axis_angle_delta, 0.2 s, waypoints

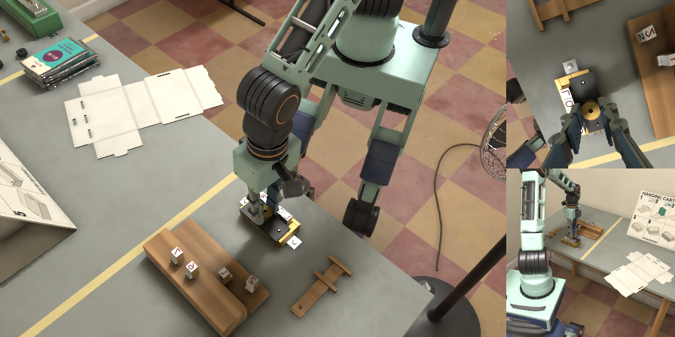R 522 -17 869, 0 0 -100, 93 -36 0, 25. Base. Camera 918 164 1557, -54 -28 -79, -46 89 0

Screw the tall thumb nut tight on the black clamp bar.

rotation: -0.08 0.04 1.00 1.8; gripper: 0.0
base: 0.0 0.0 0.0
